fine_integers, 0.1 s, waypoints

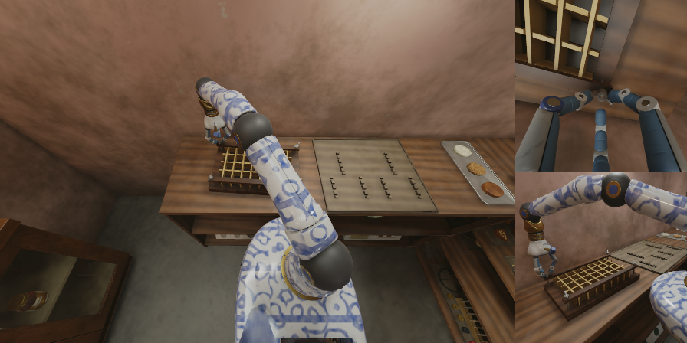R 597 332 99, -1 0 -100, 31 95 0, 27, tips 0 -22 146, 19 10 147, -19 11 147. Base. Head 0 57. Camera 10 151 728, 54 0 -84, 0 -100 0
59677,33167,9889,-4859,-30973,23,2688,0,-2157,14644,1876,1040,14684,-1852,1052,14650,0,0,0,16,9993

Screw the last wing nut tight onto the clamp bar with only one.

59678,32567,9889,-12834,-28602,-1,2705,0,-2150,14639,1789,1072,14672,-1884,1024,14658,0,27,0,29,9988
